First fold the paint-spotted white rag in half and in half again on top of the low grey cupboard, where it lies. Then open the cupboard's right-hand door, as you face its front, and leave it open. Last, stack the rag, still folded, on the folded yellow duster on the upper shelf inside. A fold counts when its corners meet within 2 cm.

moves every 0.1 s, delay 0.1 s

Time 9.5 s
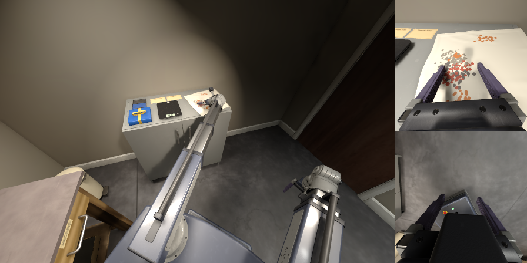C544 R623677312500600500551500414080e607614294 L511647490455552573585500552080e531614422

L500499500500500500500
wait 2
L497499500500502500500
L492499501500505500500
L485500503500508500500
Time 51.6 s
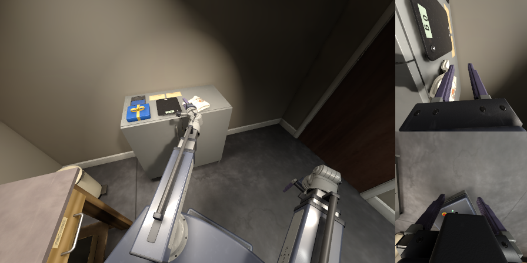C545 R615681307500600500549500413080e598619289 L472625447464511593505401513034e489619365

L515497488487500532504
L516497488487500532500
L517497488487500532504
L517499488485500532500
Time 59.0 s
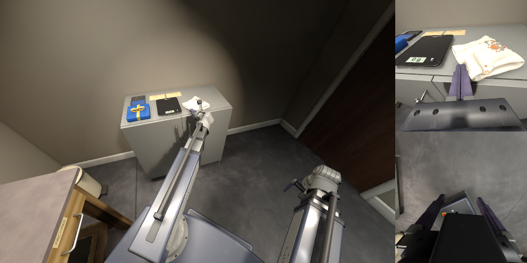C545 R615681307500600500549500413080e598619289 L483641445460536584590500543000e500619369

L495484494507500503526
L495478483509500504500
L496475472510502505540
L501477463509506504540
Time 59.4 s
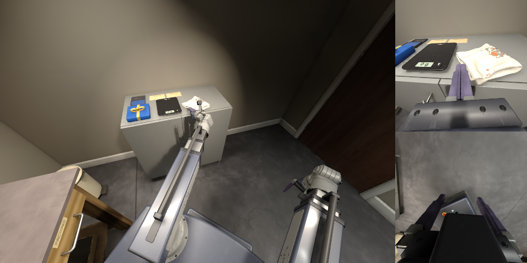C545 R615681307500600500549500413080e598619289 L481634439459524588591500542005e498619360

L504482463507510503540
L504489476504508502500
L502495490
L501499500
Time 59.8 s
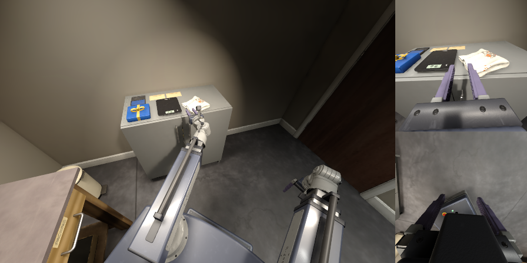C545 R615681308500600500549500413080e598619289 L482629429467517593594500534041e494619347

hold
hold
L496512498494502498500
L493526495488504496500
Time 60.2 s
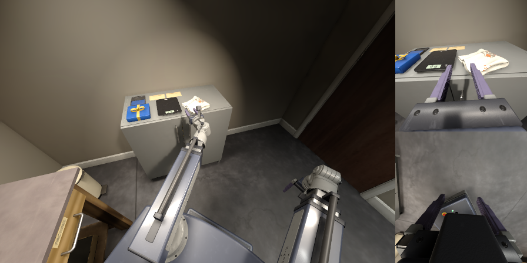C545 R615681307500600500549500413080e598619289 L482631429468519593594501533045e494619347

L493539493482504494500
L495547493477503492500
L499552495475501492500
L501553497473500492497
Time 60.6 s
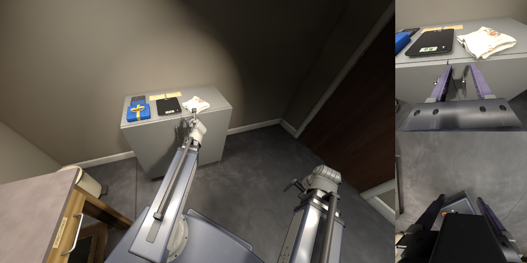C545 R615681307500600500549500413080e598619289 L479646426474543586596500529045e490619347

L502551501472500491500
L500547504472500491493
L499539504474500492500
L499531503478501493496
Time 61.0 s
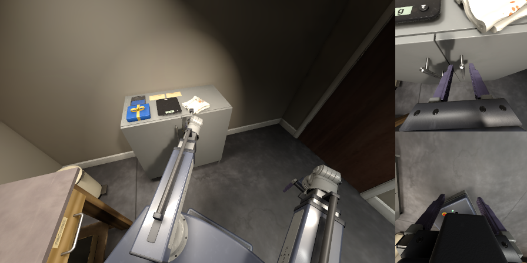C545 R615681307500600500549500413080e598619289 L480665427480574564596500529038e487619360

L499523502481501494500
L499517502485500495492
L500509502491499497500
L499503501496499499492
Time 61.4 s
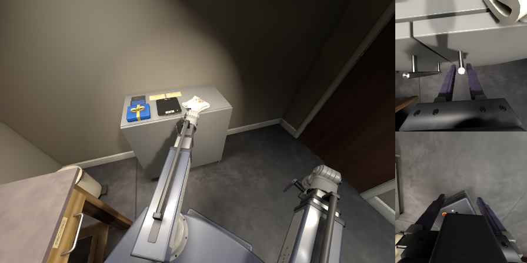C545 R615681307500600500549500413080e598619289 L479674428487589544596500528026e484619376

L500499500499500500500
L500499499500500500492
hold
L498499498500500500495
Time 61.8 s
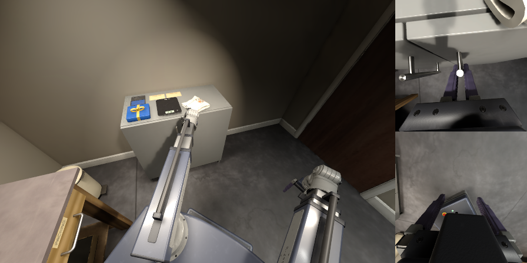C545 R615681307500600500549500413080e598619289 L480675428487589543596500528012e484619376

hold
hold
hold
L501499492500497500500
L506499484500494500500
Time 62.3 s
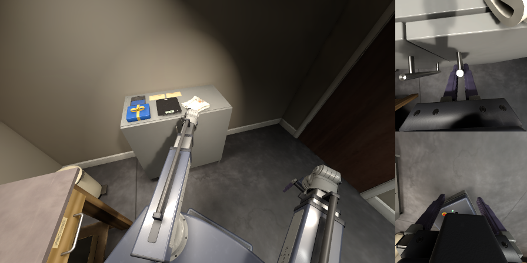C545 R615681307500600500549500413080e598619289 L480675427487589543596500529012e484619376

L512499472500490500500
L518499463500487500500
L525499455500485500500
L531499452500483500500
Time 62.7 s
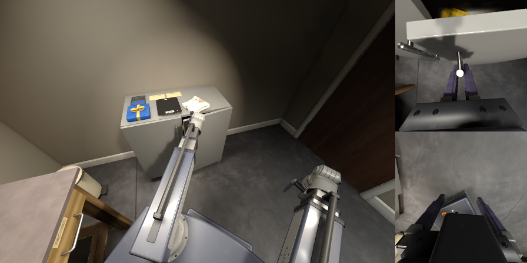C545 R615681307500600499549500413080e598619289 L487675414480589540589500545012e493619365

L535499453500483500500
L538499455500483500500
L541499458500483500500
L544499461500483500500
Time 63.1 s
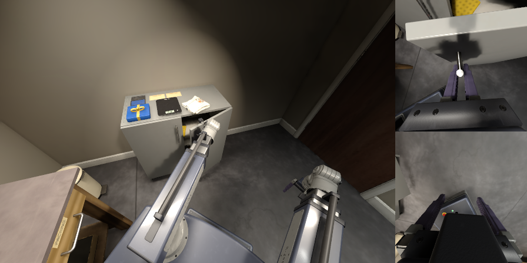C545 R615681307500600499549500413080e598619289 L502674396470589534576500565012e509619352

L545499465500484500500
L547499468499485499500
L551499471499485499500
L553499474500486500500
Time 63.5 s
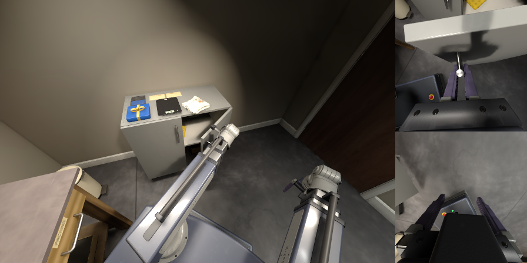C545 R615681307500600499549500413080e598619289 L521674382464589527559500580012e528619346

L554499478500487500500
L555499482500488500500
L557499486500489499500
L557499489500490499500
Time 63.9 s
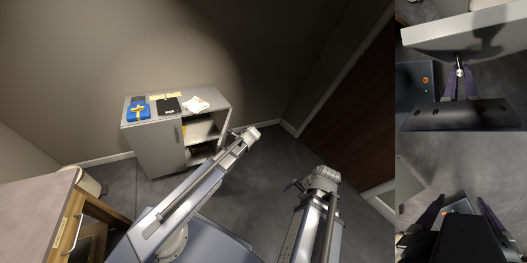C545 R615681307500600499549500413080e598619289 L539674375460589521546500589012e544619345

L559499493500490499500
L559499497500491500500
R499499500 L559499502500493500500
L558499506500495499500
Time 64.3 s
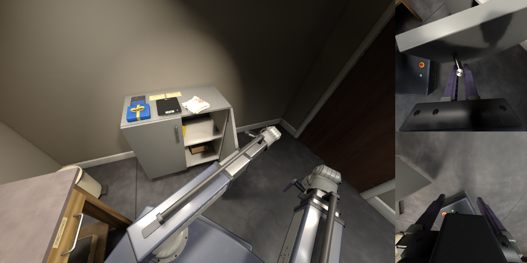C545 R615681307500600500549500413080e598619289 L563674372457589515534500594012e566619347

L558499510500496499500
L556499513500496499500
L551499515
L542499515
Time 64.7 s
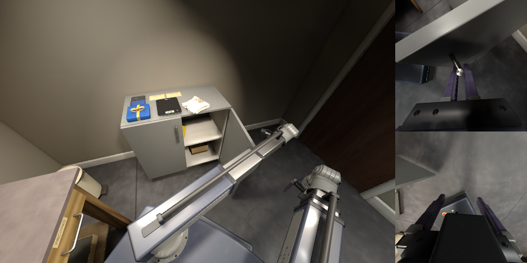C545 R614681308500600500549500413080e597619289 L585674376456589512527500596012e589619353

L532499513500500499500
L523499511
L513499507
hold
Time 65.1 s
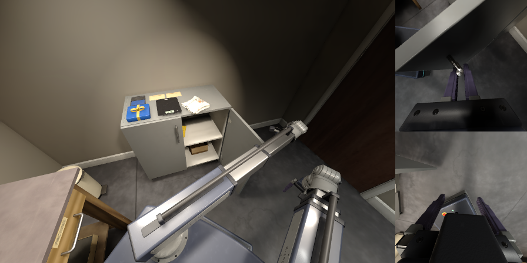C545 R614681308500600500549500413080e597619289 L598674381456589512526500596012e604619360

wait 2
L500499500500500499533
L501499500
hold
R500499500 L502499500
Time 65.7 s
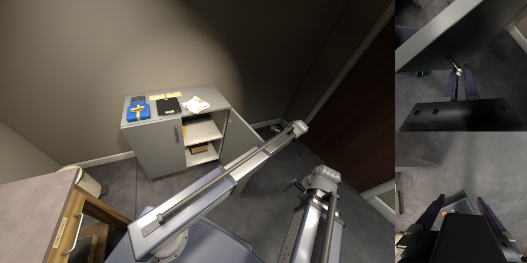C545 R614681308500600500549500413080e598619289 L599674381456589512526500597012e605619360

L503498499500501500500
L506496498501503502500
L515489496503512508500
L523480495506523515500
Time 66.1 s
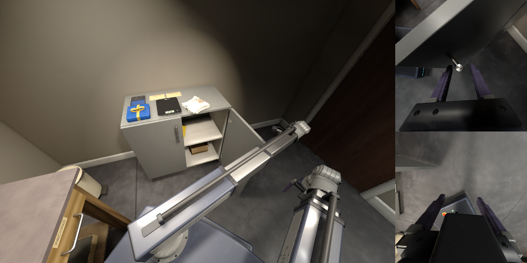C545 R614681307500600500549500413080e597619289 L601674380455588514529500596045e606619359

L520471496510528520500
L510464498513527521500
L502457500516526522500
L500450501519525522500
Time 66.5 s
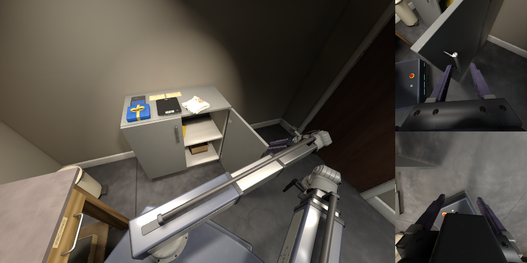C545 R614681308500600500549500413080e597619289 L607662379444570544562500579045e619619343

L494444507522523521497
L490450509520518516500
L491469507512510509500
L496487503
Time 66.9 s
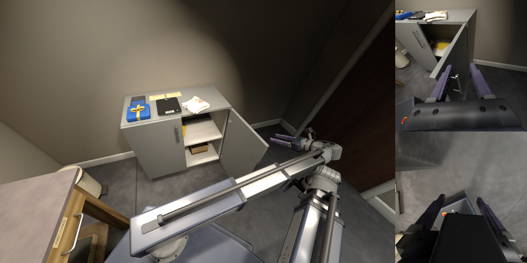C545 R614681308500600500549500413080e597619289 L605643381447540575582500558042e616619326

hold
hold
hold
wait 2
L494486509505502503500
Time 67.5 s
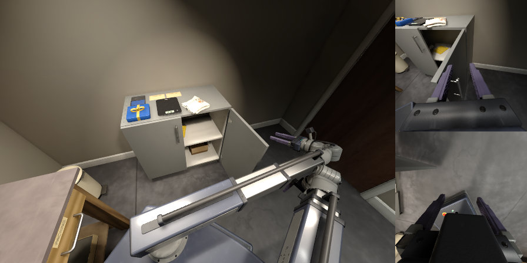C545 R614681307500600500549500413080e597619289 L605642382447537576582500557042e614619325

L487475518510504506500
L473472528511504507500
L460477534509504506500
L447483538506503504500
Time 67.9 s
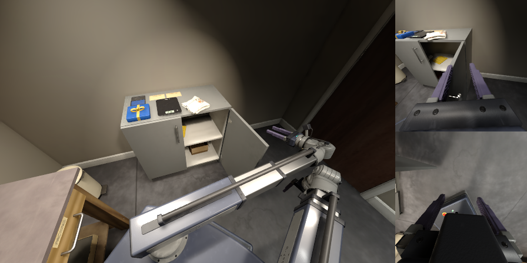C545 R614681308500600500549500413080e597619289 L598634390448524582585500553042e609619328

L441489539504503502500
L437494538
L436497536
L435498534
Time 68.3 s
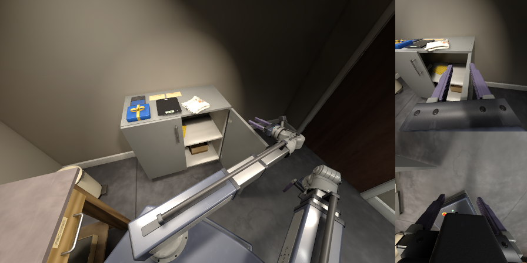C545 R614681307500600500549500413080e598619289 L574631405450519585586500551042e587619338

L435499534500500500500
L435499533
L436500533
L442501529499500500500
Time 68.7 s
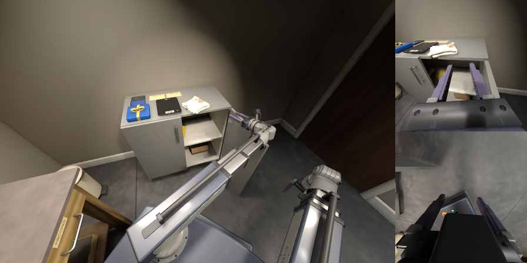C545 R614681307500600500549500413080e598619289 L548631420450519585586500551042e563619349

L447501526
L457501521499500499500
L466501517
L480500510
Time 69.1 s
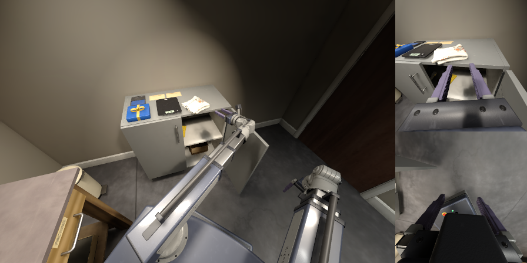C545 R614681307500600500549500413080e598619289 L528631430450520584586500551042e544619357

hold
L499499500
hold
hold
L487497507501497501500
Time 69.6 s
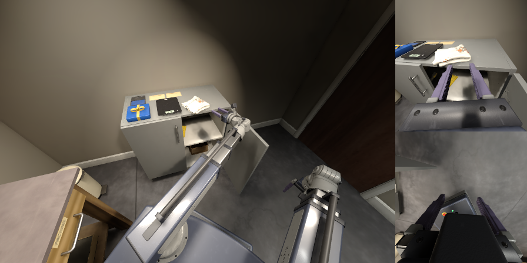C545 R614681307500600500549500413080e598619289 L525632432450520584586500551042e540619359

L473495514501494501500
L460494522502491501500
L455494525502491501500
L449495528502491501500
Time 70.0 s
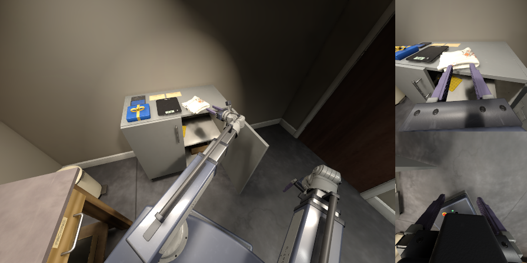C545 R614681307500600500549500413080e598619289 L513630438443518580581500558042e536619365

L448496529501492501500
L447498532500494500500
L451502533499497499500
L460509532496499497500
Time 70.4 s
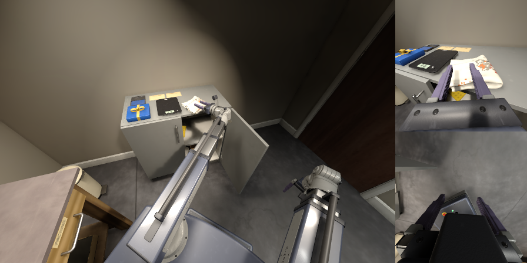C545 R614681307500600500549500413080e598619289 L490630452435517574575500566042e520619383

L471516528494500495500
L484522519492500492500
L492525510491500491500
L498520504492500493500
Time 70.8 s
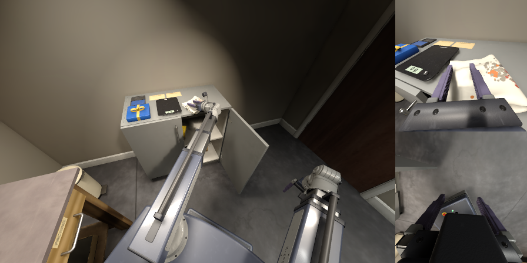C545 R615681307500600500549500413080e598619289 L482637460437529572575499566042e513619391

L499512501495500496500
L499506500497500498500
L499503499
L500502499499500499500
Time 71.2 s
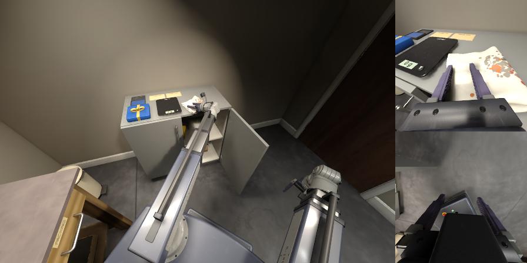C545 R614681307500600500549500413080e598619289 L481641461438536570575500566042e512619394

hold
L500500500
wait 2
L501500501500500500492
L502500502
L503500503
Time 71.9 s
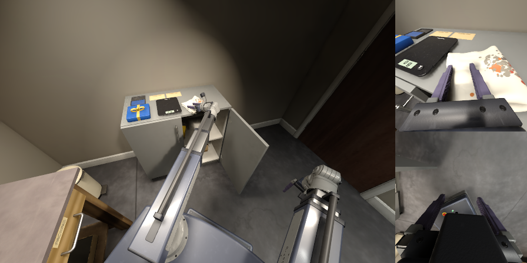C545 R614681307500600500549500413080e598619289 L482642461439537570575500566041e511619394

L504500503
L504500504
L503500503500500500492
L504500503
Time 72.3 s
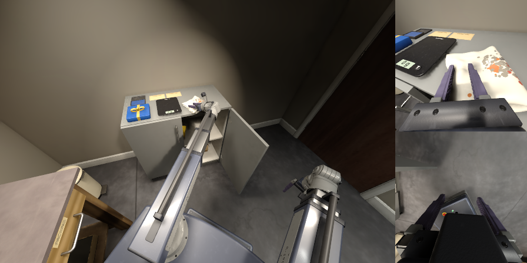C545 R615681307500600500549500413080e598619289 L483642463439537570575500566030e513619395

L503500503500500500492
hold
L501500501500500500492
hold
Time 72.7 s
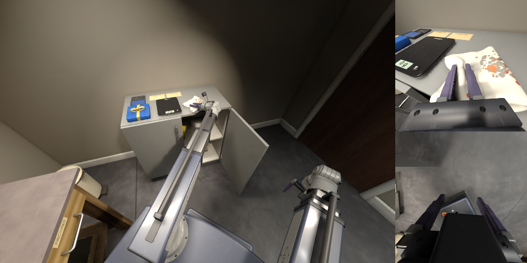C545 R614681307500600500549500413080e598619289 L484642463438537570575500566016e514619396

L501500500500500500493
hold
hold
L502491501503500502500
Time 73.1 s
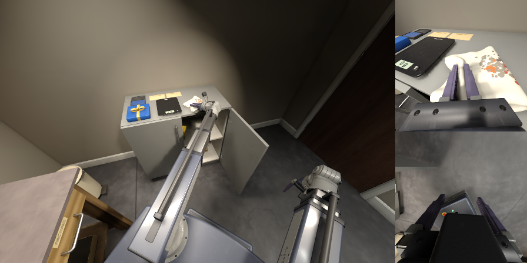C545 R615681308500600500549500413080e598619289 L484642464438537570575500566015e514619396

L504480502507500506494
L507468504511500510500
L510458506514500513492
L514451510516500515500
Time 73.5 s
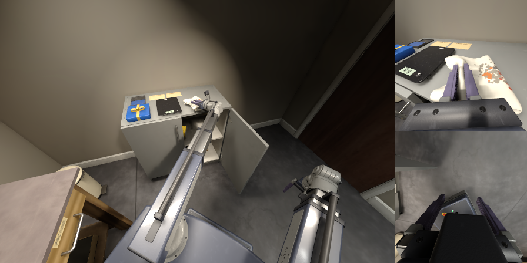C545 R615681307500600500549500413080e598619289 L486633465436523573575500566013e516619396

L519447511518500516495
L525445507519500516500
L529447499518500516495
L534456488514500513500
